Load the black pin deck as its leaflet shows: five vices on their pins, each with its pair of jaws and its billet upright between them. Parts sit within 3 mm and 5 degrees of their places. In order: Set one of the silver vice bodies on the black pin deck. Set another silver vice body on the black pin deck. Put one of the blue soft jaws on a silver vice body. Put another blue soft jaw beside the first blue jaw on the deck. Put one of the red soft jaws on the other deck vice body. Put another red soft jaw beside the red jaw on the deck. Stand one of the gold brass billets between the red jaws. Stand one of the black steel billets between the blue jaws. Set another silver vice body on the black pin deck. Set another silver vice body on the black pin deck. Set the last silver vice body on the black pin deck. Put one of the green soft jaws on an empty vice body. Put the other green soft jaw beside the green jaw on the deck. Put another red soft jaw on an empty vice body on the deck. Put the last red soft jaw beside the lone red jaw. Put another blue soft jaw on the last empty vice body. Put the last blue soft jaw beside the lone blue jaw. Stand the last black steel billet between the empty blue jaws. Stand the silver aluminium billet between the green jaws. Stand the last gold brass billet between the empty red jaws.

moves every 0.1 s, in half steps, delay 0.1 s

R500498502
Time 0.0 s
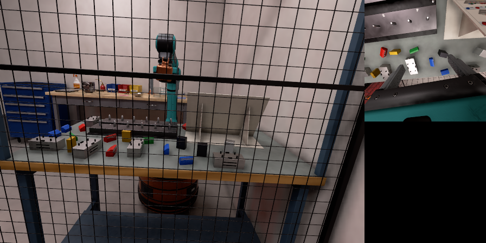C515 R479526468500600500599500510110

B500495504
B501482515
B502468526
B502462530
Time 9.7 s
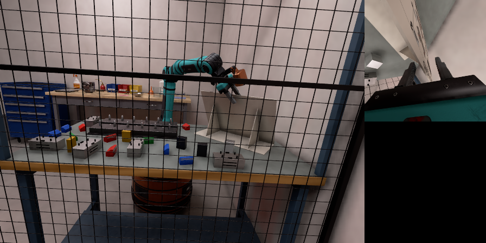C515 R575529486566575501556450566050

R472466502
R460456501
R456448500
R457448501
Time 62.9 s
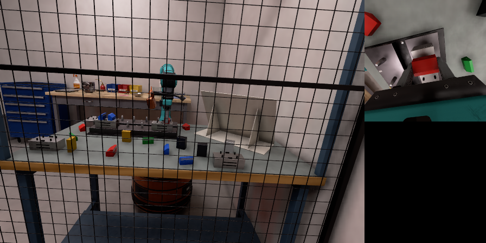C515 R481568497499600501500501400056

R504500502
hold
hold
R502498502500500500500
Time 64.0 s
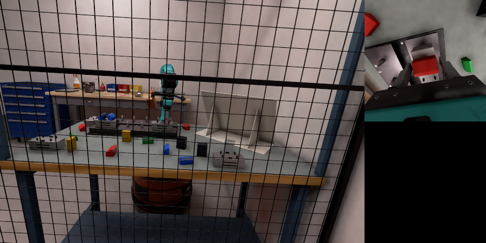C515 R481568497498600500500500400070

hold
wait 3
R498498502500500498500
hold
hold
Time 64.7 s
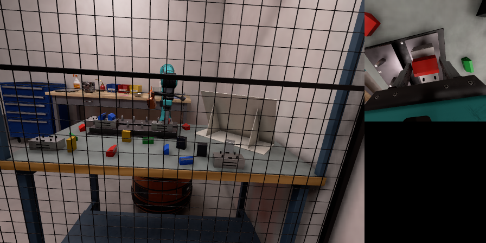C515 R481568497499600500500500400070

hold
R502484502
R502468502
R504444508500496500500
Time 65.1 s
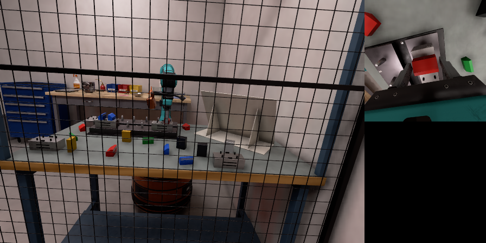C515 R481566497499600500500500400070

R510428520500492500500
R523432550500486500500
R536452581500480500503
R547480606500474498500
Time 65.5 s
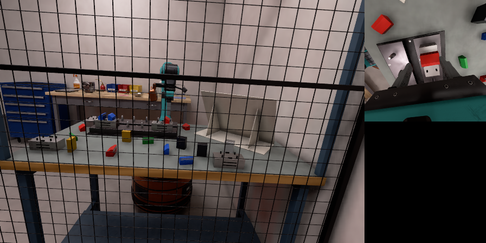C515 R484556503499600500506500400071

R555498613500470498495
R564510611500468498500
R573516603502470498500
R584524581502472499500
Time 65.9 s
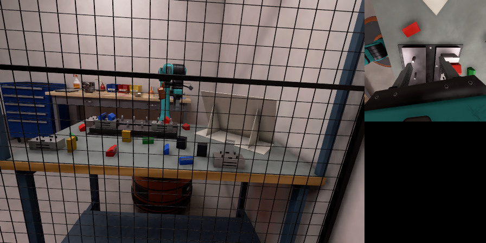C515 R495555523499600499525500403068

R588534554501474498500
R574550531501478498500
R552562515501484498500
R526556506
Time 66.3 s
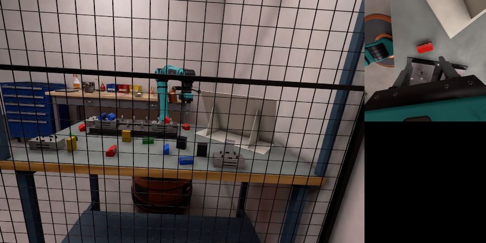C515 R509563532499600500540500408068

R512540503501496498500
R501520503
hold
R499500502
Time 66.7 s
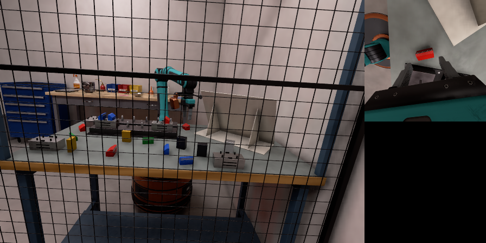C515 R511570533500600500542500409068

hold
hold
R499508502
R497520501
R497540501
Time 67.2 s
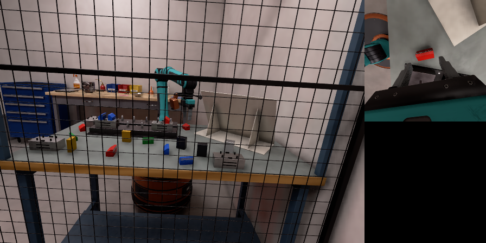C515 R511571533500600500542500409068

R498554499
R497558501
R498550499
R499536502
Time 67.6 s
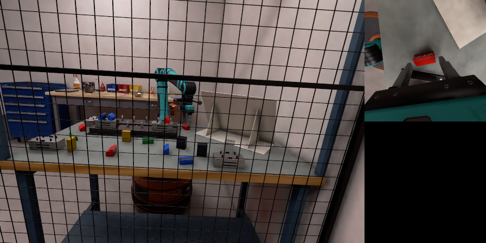C515 R511581532500600501542501409068

R499522502
R499510502
hold
hold
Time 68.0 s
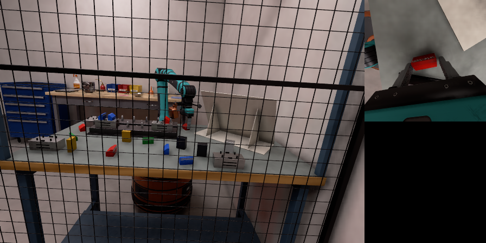C515 R511585532500600500542500409068

R499498502499500502460
R499498502499500502460
R499498502500500500460
R499498502500500500490
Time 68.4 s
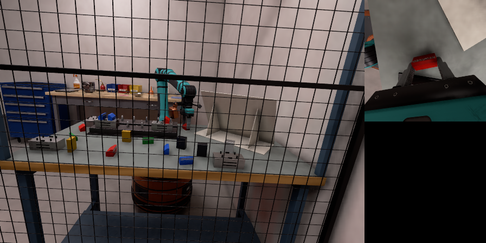C515 R511585532500600500542500409055

R499498502500500500490
R499498502500500500490
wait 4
R499486502
R499472502
R496446500498504499500
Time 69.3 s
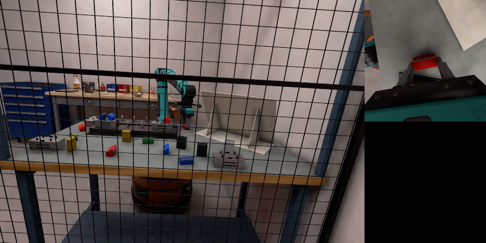C515 R511584532500600500542501409055

R488422501500508500500
R470404497500514500500
R450402495500516500500
R427414489500518500500
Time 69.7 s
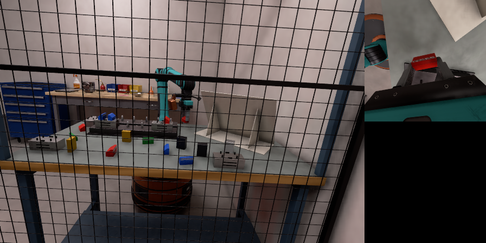C515 R507570532500600500537500407055

R413430481500520500500
R407444463499522502500
R411452444499522502500
R416458427501522502500
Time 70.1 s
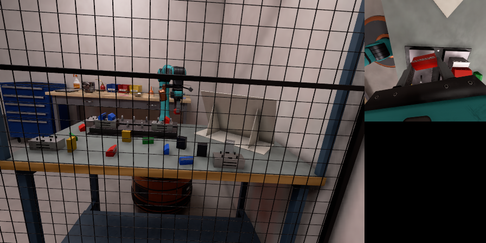C515 R492557527501600500524500403055

R425462416501522502500
R429466408500522502500
R432474406498520502500
R439496412498518500500
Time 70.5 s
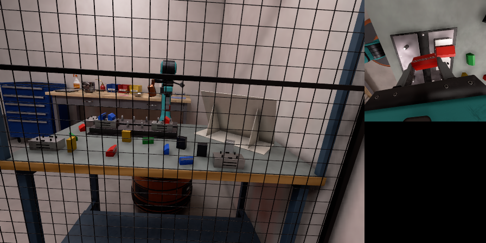C515 R477550509500600500509500400055

R449520423500516500500
R464542445500514502500
R479554469500510502500
R490548490
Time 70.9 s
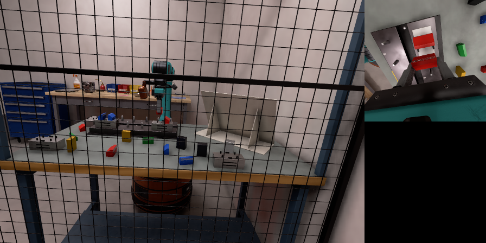C515 R469555498500600501501501400055

R498534498
R500518500
hold
hold
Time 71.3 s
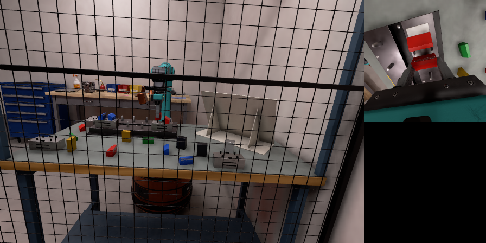C515 R469561497500600500499500400055

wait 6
R500500504
R500504506
R500510506498500498500
R500514504
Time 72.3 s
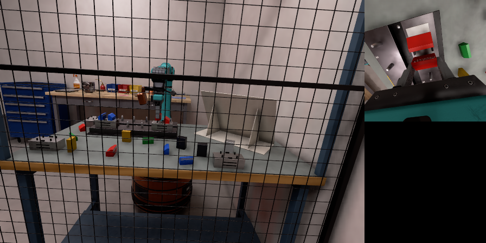C515 R469562497500600500499500400055

R500514502
R498512502
R498510502
R498506502
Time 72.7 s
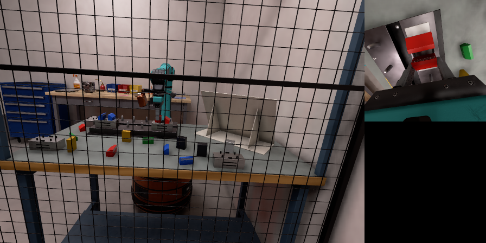C515 R468565498501600500499500400055

R498502502
hold
hold
R498498502500500502515
hold
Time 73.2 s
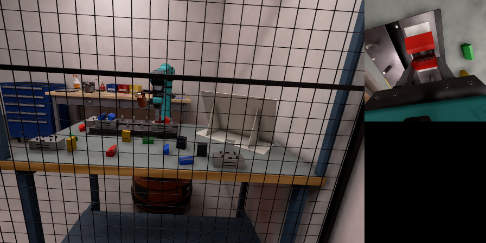C515 R468566497501600500499500400055

hold
hold
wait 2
R502488502
R500474500
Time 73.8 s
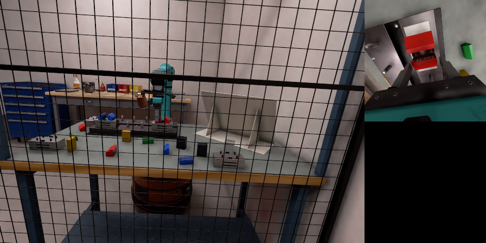C515 R468566497500600500499500400070

R492454494
R480442482500502500500
R456450458500504500500
R434466438500506500465
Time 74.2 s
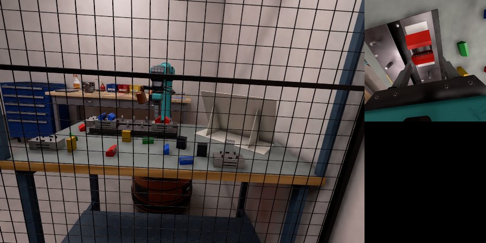C515 R466558495500600500499500400070

R421488423500506500500
R416504420500506500500
R415514419500506500500
R417520419500508500500
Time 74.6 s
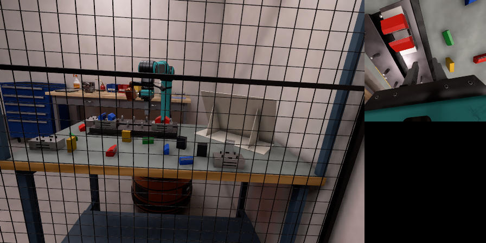C515 R452556481501600500495500400035

R420526422500508502500
R427534426500506502500
R444544444498504502500
R463550463
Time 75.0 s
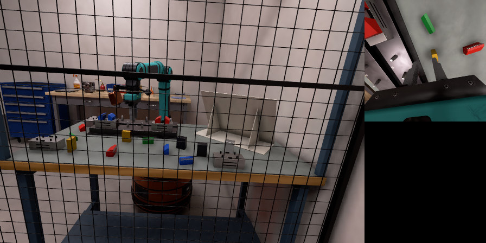C515 R439561468500600501491501400035

R480544484
R493530495
R500514500
R502504502
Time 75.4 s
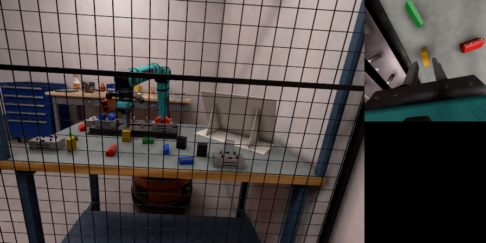C515 R433570463500600500490500400035

R502498502500502500500
hold
hold
R500508502
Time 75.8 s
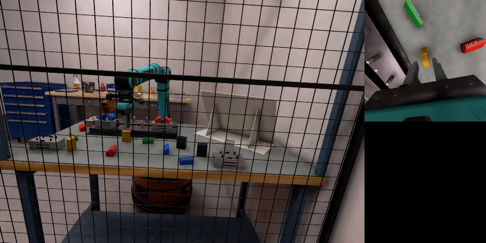C515 R433570463500600500489500401035

R500520502500498500500
R500536502
R500540504
R500534504
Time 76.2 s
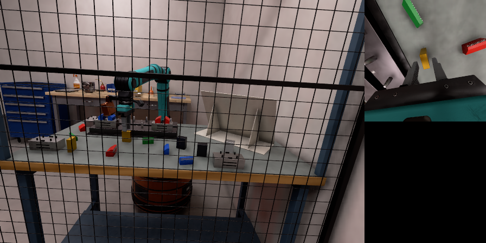C515 R433575463500600500490500400035

R500522504
R502510502
R502502502
hold
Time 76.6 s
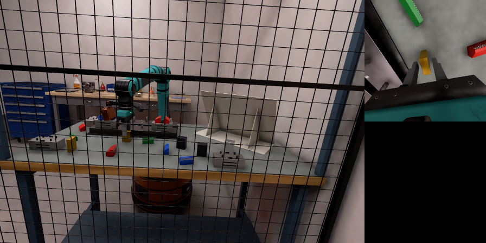C515 R433579463500600500490500400035

R502498502500500500465
hold
hold
hold
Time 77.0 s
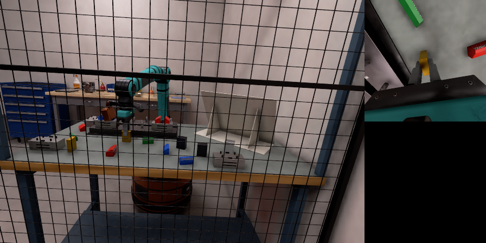C515 R433579463500600500490500400018

R500496502
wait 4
R504496502
hold
hold
hold
R502482504
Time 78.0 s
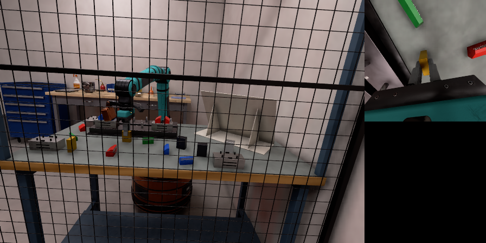C515 R433579463500600500490500400018

R502466504498496502500
R505438506494480503500
R511414511492462503500
R523398521490444505500
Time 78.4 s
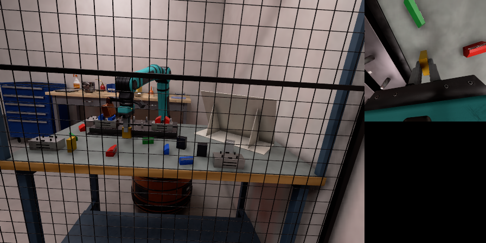C515 R434572463499600499498499400018

R537396531488432504500
R551408544488424503500
R561422553487420501500
R570438560487420500500
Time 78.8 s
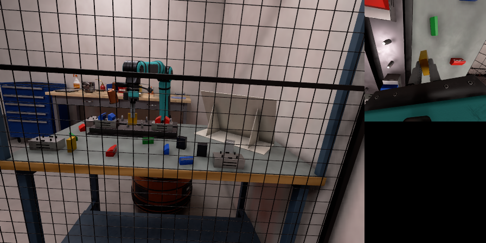C515 R442554470500600490547491412018

R572450565488420496500
R575460568489420495500
R578464569490420493500
R584468573489420493500
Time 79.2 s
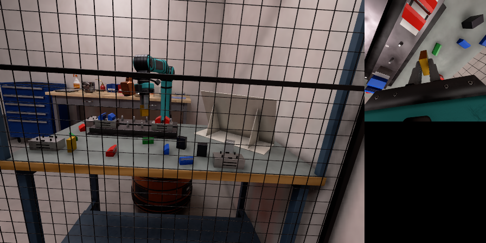C515 R456546482509599485584485447018

R587472575490422492500
R582484572495432494500
R568498563499446496500
R545514544502464498500
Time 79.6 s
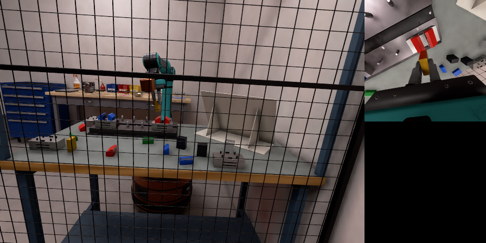C515 R469543494517598486597481486018

R523522526500478498500
R509522512
R502518504500496500500
R500512504
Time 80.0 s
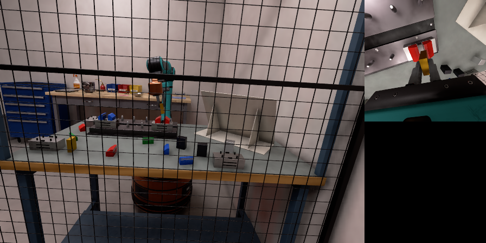C515 R474547498520597489598480499018

R498510502
hold
R500498502
hold
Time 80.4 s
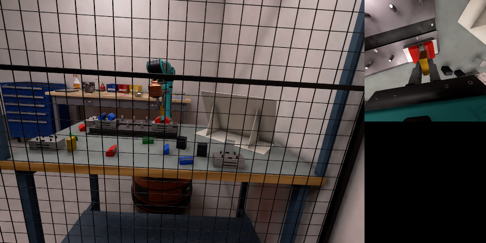C515 R474550498520597490598480499018

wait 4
R498496502
hold
hold
R500496502
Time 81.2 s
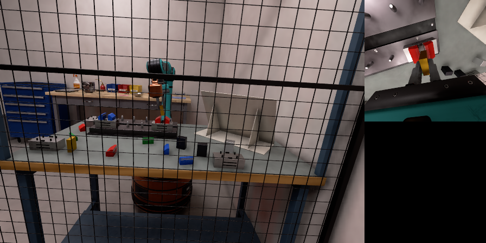C515 R474550498520597490598480499018

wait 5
R500498504
R502502504
R502504504
R500502504
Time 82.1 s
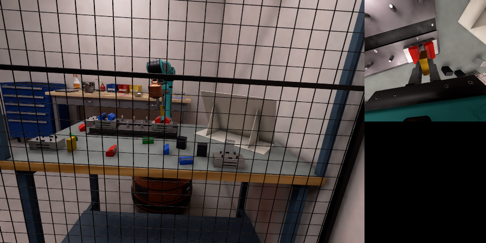C515 R474550498520597489598480499018

R496502504
R494502504
R496502502
R498502502500500502500
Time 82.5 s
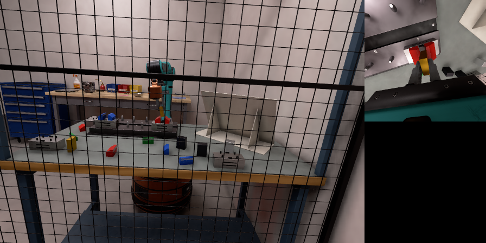C515 R473552498520597489598480499018

R500502502500500506500
R504502502500500512500
R506502502500500516500
R508502502500500518500
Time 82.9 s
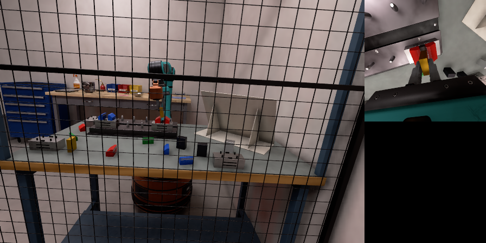C515 R474553498515598490599485499018

R508502502498500518500
R508502502498500516500
R506504502498500514500
R504506502500500510500
